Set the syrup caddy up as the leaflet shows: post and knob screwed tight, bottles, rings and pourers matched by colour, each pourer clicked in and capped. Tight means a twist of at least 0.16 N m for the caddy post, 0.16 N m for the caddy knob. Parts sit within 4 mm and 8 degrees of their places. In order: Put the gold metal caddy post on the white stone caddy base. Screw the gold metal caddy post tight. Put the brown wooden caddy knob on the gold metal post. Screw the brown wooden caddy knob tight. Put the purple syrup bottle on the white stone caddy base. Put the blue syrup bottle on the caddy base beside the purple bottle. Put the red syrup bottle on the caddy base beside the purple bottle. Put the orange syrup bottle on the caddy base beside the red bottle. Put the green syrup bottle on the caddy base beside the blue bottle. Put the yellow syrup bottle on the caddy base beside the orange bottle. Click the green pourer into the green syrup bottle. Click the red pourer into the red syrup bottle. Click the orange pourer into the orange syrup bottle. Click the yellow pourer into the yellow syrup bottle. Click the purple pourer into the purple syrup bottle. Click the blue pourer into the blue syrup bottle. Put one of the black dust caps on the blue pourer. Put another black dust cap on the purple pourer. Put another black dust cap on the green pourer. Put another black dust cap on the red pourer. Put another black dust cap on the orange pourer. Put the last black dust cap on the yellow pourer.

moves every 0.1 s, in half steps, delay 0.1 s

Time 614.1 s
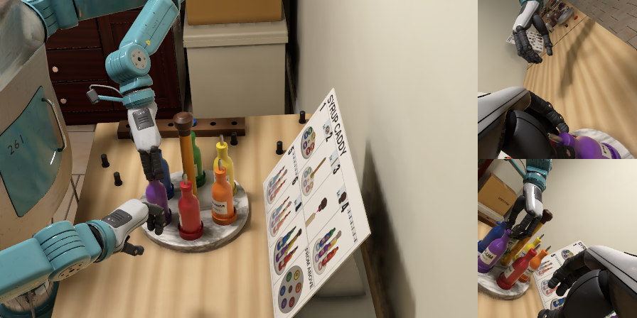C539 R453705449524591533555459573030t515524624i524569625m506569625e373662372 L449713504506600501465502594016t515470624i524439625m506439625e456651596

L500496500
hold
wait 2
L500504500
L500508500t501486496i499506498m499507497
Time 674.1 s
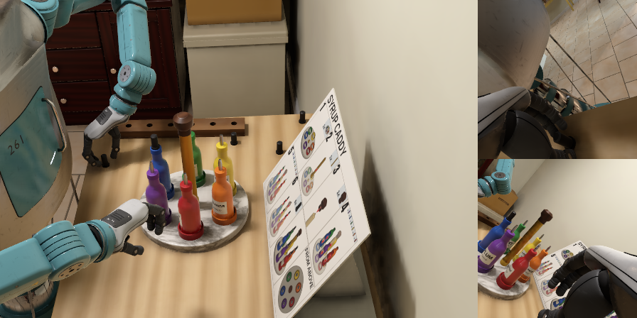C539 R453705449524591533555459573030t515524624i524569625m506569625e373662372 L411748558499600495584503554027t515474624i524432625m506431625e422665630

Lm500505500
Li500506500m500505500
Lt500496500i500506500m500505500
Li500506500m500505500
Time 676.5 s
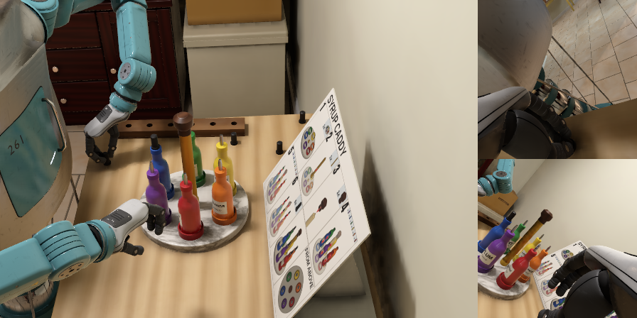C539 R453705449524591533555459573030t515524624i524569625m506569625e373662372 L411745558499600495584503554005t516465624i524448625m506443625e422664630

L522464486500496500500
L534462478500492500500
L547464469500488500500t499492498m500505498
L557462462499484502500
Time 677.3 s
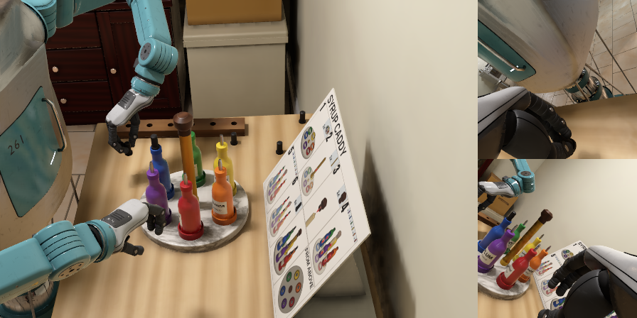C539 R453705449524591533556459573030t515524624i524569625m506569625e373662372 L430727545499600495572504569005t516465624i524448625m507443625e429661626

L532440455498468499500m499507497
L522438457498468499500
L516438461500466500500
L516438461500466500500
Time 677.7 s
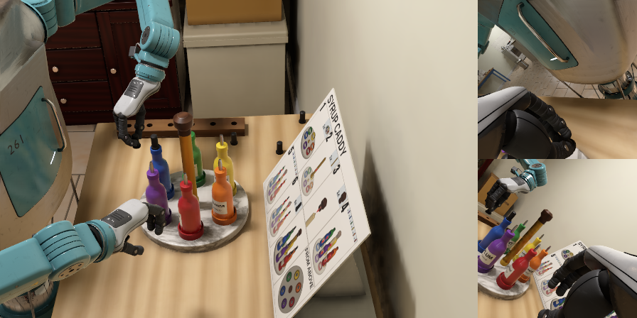C539 R453705449524591533555459573030t515524624i524569625m506569625e373662372 L436714535501600495554504584004t516464624i524448625m506443625e433657624

L517440459500468500500
L517444459498468499500
L514450460498468499500e518472484
L512460464500468500500
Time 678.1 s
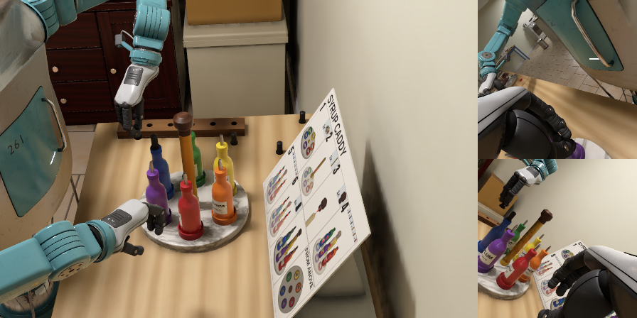C539 R453705449524591533556459573030t515524624i524569625m506569625e373662372 L439702527502600495532504595004t516464624i524448625m506443625e437653621

L513474466500470500500
L514488469500470500500
L513494473498472499500
L510496474498472499500
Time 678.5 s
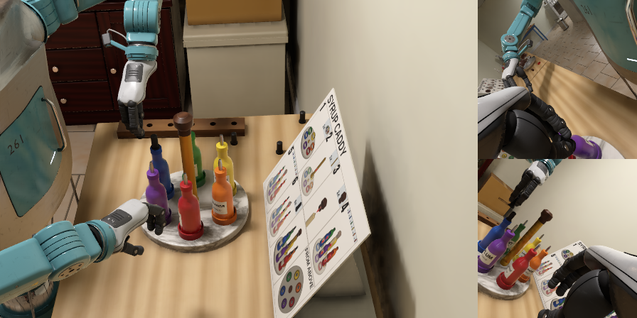C539 R453705449524591533556459573030t515524624i524569625m506569625e373662372 L442697520503600496510503599004t516464624i524448625m506443625e441649617

L510498474500472500500
L510498474500472500500
L511498472500472500500
L511498472498472499500e522488471
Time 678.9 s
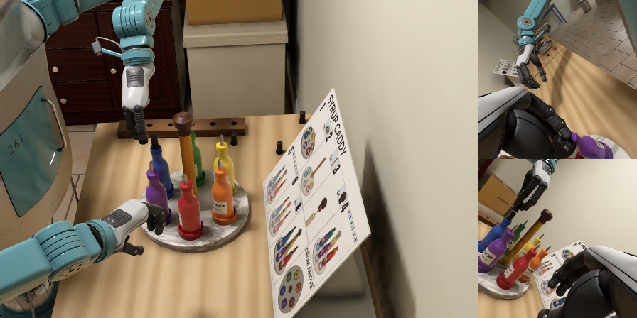C539 R453705449524591533556459573030t515524624i524569625m506569625e373662372 L444697514504600497490503599004t516464624i524448625m506443625e445647612

L510498474498472499500t499491497i500502499m500508496
L509500476500474500500
L509502476500478500500
L511508476500484500500
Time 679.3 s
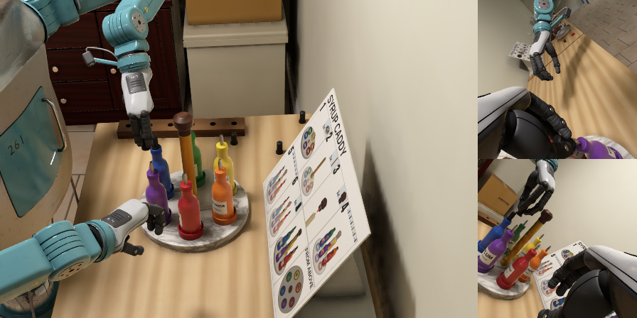C539 R453705449524591533555459573030t515524624i524569625m506569625e373662372 L446697507504600498469504595004t516464624i524448624m506443625e451646603

L512516479500492500500
L509520485i499501500
L507514490
L503508495
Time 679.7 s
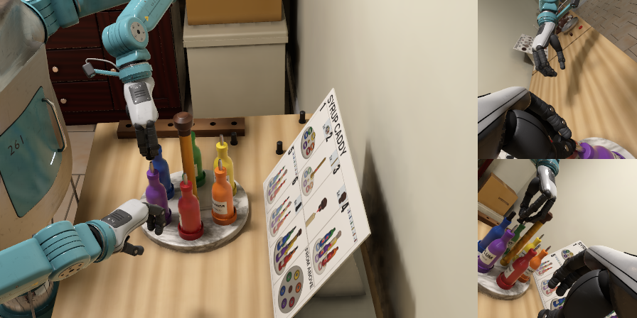C539 R453705449524591533556459573030t515524624i524569625m506569625e373662372 L448700504504600498466503594004t516464624i524448625m506443625e454647600

L501504498
hold
hold
L500500500
L500500500499500502500
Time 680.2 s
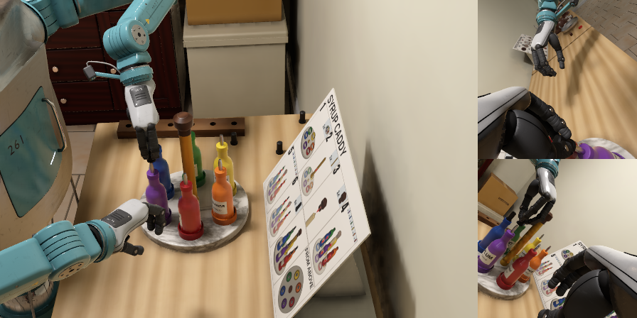C539 R453705449524591533555459573030t515524624i524569625m506569625e373662372 L448700504504600498466504594004t516464624i524448625m506443625e454648599

L500502500
L500502500499500502500
L500504500499500502500
L501508498
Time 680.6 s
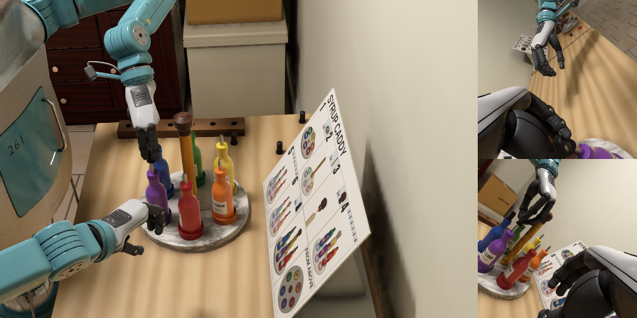C539 R453705449524591533555459573030t515524624i524569625m506569625e373662372 L448701504503600497466504594004t516464624i524448625m506443625e454648599

L501510498
L498508499
L500508500
L500510500
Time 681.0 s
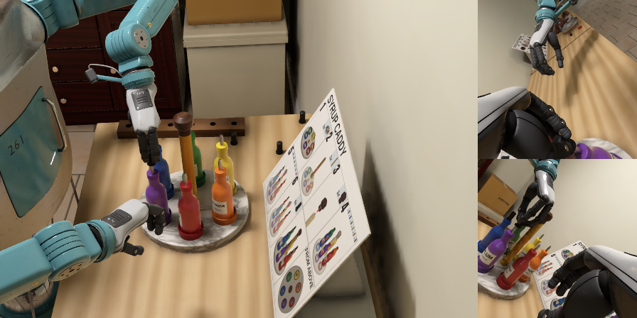C539 R453705449524591533555459573030t515524624i524569625m506569625e373662372 L448702503503600497466504594004t516464624i524448625m506443625e454649599

L502512501
L500512500
L500512500
L498512499
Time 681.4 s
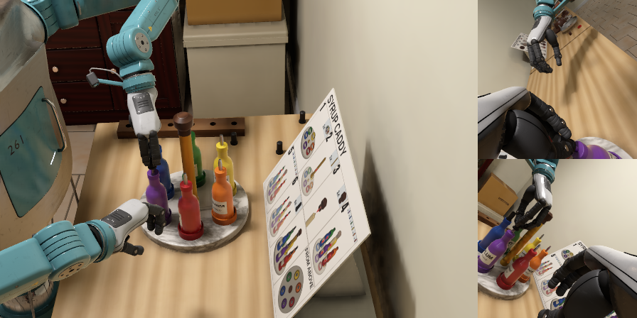C539 R453705449524591533555459573030t515524624i524569625m506569625e373662372 L448705503503600497466504594004t516464624i524448625m506443625e454651599

L499512502
L499512502
L500514500
L500514500
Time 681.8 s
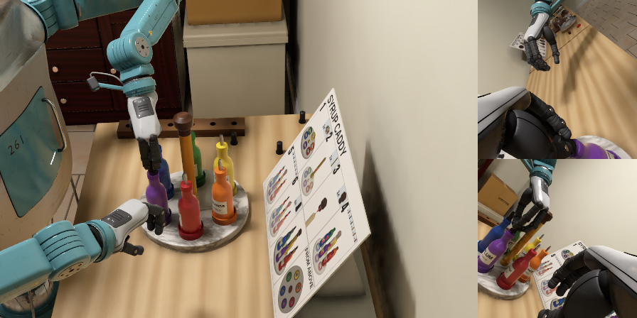C539 R453705449524591533555459573030t515524624i524569625m506569625e373662372 L448707504503600497466504594004t516464624i524448625m506443625e454653599

L502510501
L502508501
Lt498490497i500501500
hold
hold
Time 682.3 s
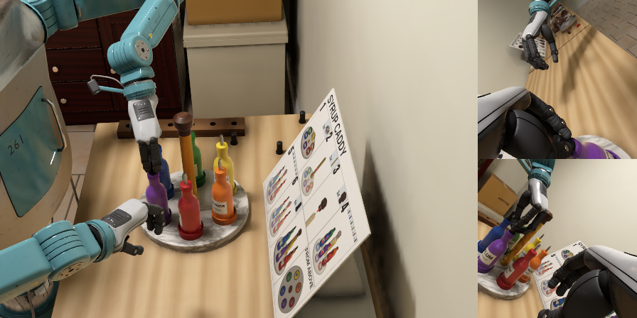C539 R453705449524591533555459573030t515524624i524569625m506569625e373662372 L448709503503600497466504594004t515465624i524448625m506443624e454654599

L500508500t498488496m499508496
L500512500
L502514501
L502514501
L502514501i498505498m500508497
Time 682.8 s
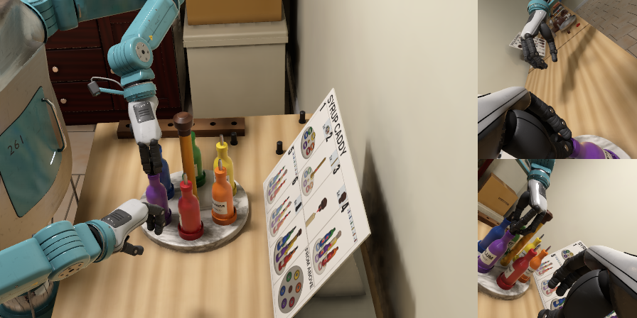C539 R453705449524591533555459573030t515524624i524569625m506569625e373662372 L448710503503600497466504594003t516464624i524448625m505444624e454655599

L502514501e500502500
hold
hold
hold
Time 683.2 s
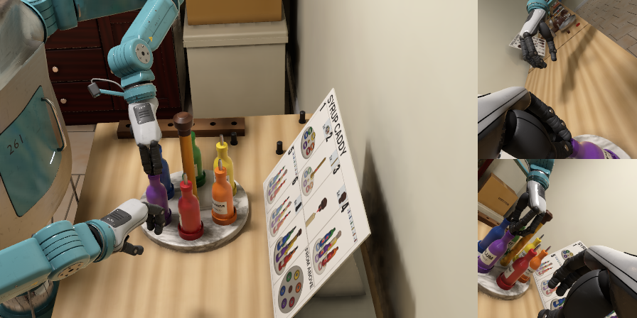C539 R453705449524591533555459573030t515524624i524569625m506569625e373662372 L448710503503600497466504594002t516464624i523450624m506443624e454655599

L502506501
L500502500t498490497i500502499m500507498
L502500501
L501498503
L501496503
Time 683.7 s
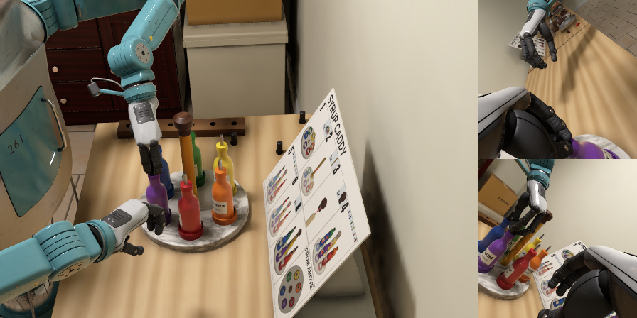C539 R453705449524591533555459573030t515524624i524569625m506569625e373662372 L448710503503600497466504594003t515464624i523450624m506443625e454654599

L500494500
hold
hold
L500498500t498491497i500501500m500509496
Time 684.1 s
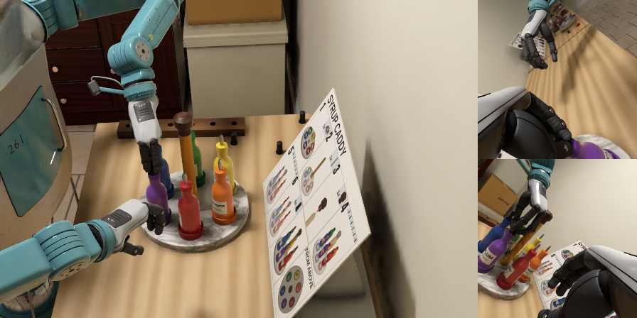C539 R453705449524591533555459573030t515524624i524569625m506569625e373662372 L448709503503600497466504594003t515464624i523450624m506442626e454654599

hold
hold
hold
L500498500
L500494500
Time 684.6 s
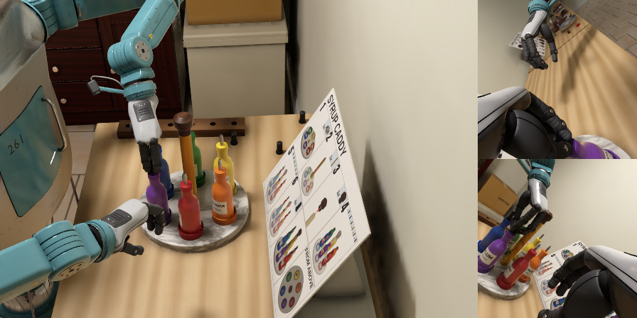C539 R453705449524591533555459573030t515524624i524569625m506569625e373662372 L448709503503600497466504594003t515464624i523450625m506442626e454654599

L500488500
L502484501
L502482501
L500482500
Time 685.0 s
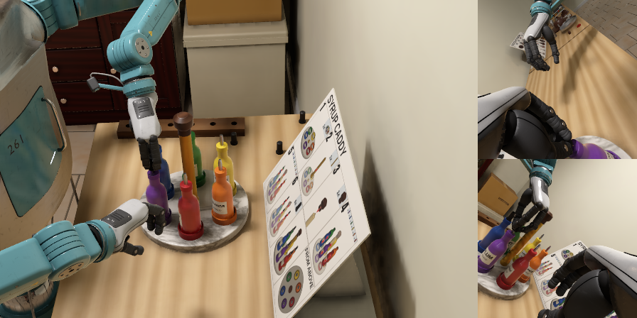C539 R453705449524591533555459573030t515524624i524569625m506569625e373662372 L448707503503600497466504594003t515464624i523450625m506442626e454652599

L500480500
L500482500
L500486500
hold
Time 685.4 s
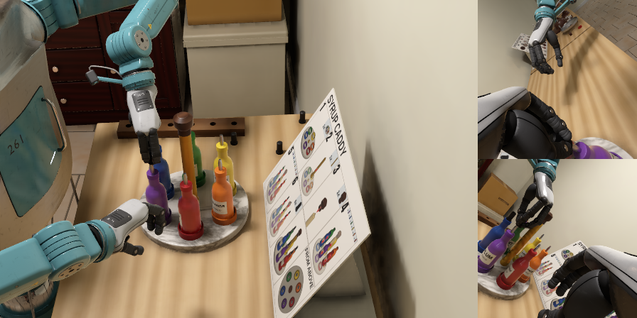C539 R453705449524591533555459573030t515524624i524569625m506569625e373662372 L449703504503600497466504594003t515464624i523450625m506442626e454650599

hold
hold
L498500499
hold
L496504498
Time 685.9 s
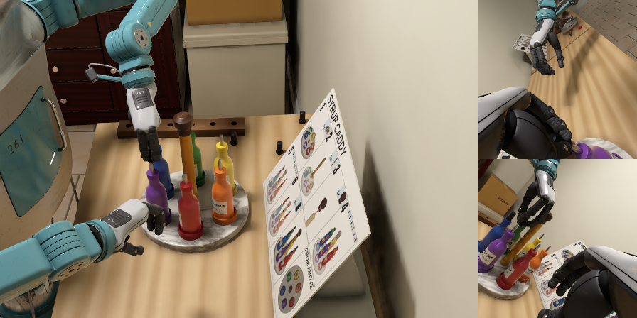C539 R453705449524591533555459573030t515524624i524569625m506569625e373662372 L448702503503600497466504594003t515464624i523450625m506442626e454649599

L496506498501500498500
L497508501
L499508502
L500508500
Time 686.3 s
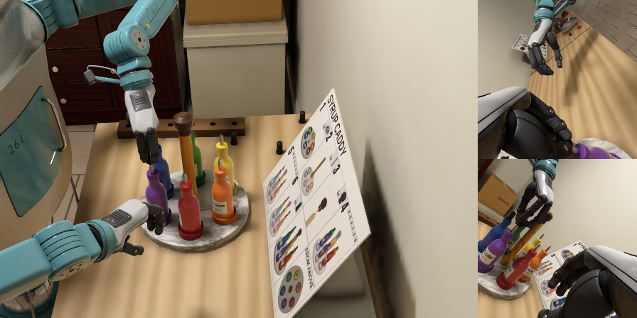C539 R453705449524591533555459573030t515524624i524569625m506569625e373662372 L448703503504600497466504594003t515464624i523450625m506442626e454650599

L500508500
L500510500
L501510498
L501512498
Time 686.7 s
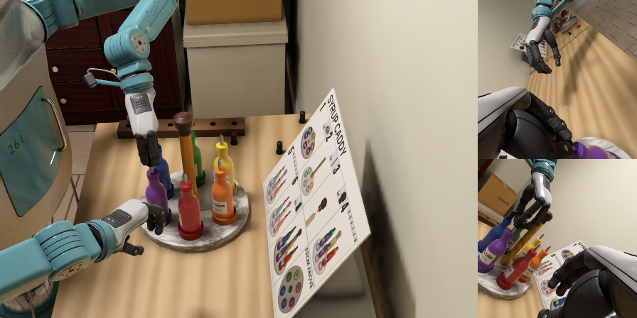C539 R453705449524591533555459573030t515524624i524569625m506569625e373662372 L448705503504600498466504594003t515464624i523450625m506442626e454651599

L500512500
L499514502
L502514501
L502512501e500502500
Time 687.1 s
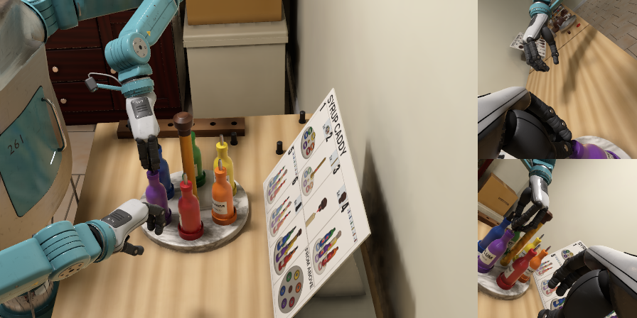C539 R453705449524591533555459573030t515524624i524569625m506569625e373662372 L448707503504600498466504594003t515464624i523450625m506442626e454653598

L500512500
L500512500t499491497i500500499m499510495
L500512500
L500510500
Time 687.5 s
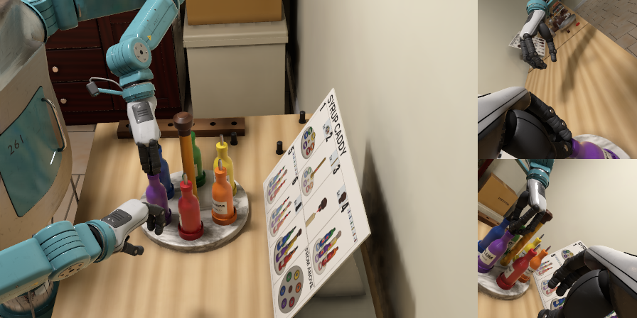C539 R453705449524591533555459573030t515524624i524569625m506569625e373662372 L448710503504600497466504594003t515464624i523450624m506443625e454654598

Lm500508496
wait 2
L499504502
L499500502t499493498m500506498
Lt500498499m500502499
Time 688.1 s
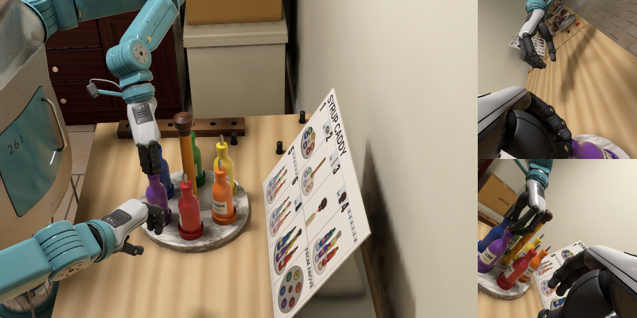C539 R453705449524591533555459573030t515524624i524569625m506569625e373662372 L448710503504600497466504594003t515465624i523450624m506443624e454655598

Lt500501500m500500499
Lt500501500i500499500m500499500
Lt500502500i500497500m500498500
Lt500502500i500496500m500498500
Lt500506500i501491501m500494500
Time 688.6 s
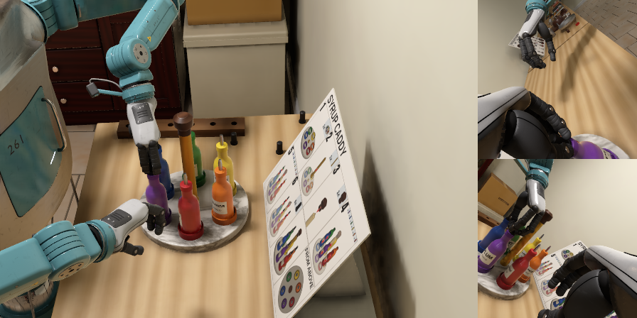C539 R453705449524591533555459573030t515524624i524569625m506569625e373662372 L448710503504600497466504594007t515467624i523448624m506441625e454654598

Lt500511500i501484501m500488500
Lt500513500i500482501m500486500
Lt500509500i500486501m500490501
hold
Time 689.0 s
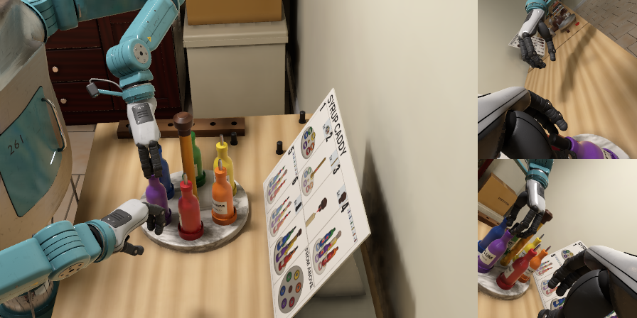C539 R453705449524591533555459573030t515524624i524569625m506569625e373662372 L448710503504600497466504594033t515478624i524431625m506429624e454655598

hold
Li500499500
hold
hold
Lm501500500
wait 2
L500494500
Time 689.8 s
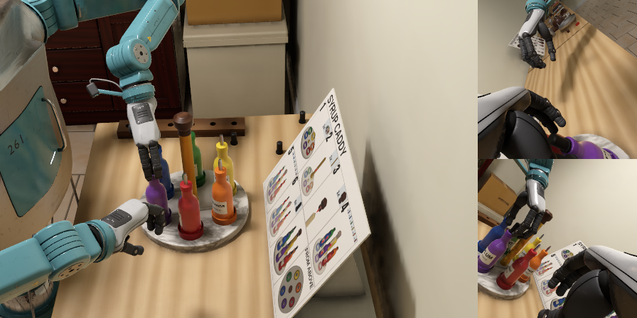C539 R453705449524591533555459573030t515524624i524569625m506569625e373662372 L448710503504600497466504594040t515481624i524426625m507426625e454654598

L500484500
L500472500
L502460501
L501450503
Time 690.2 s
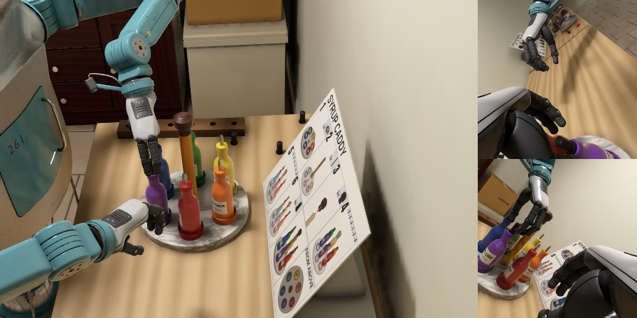C539 R453705449524591533555459573030t515524624i524569625m506569625e373662372 L448705503504600497466504594040t515481624i524426625m507426625e454651599

L498448508500504500500
L495462524500512500500
L492478545500522500500
L491490562500528500500
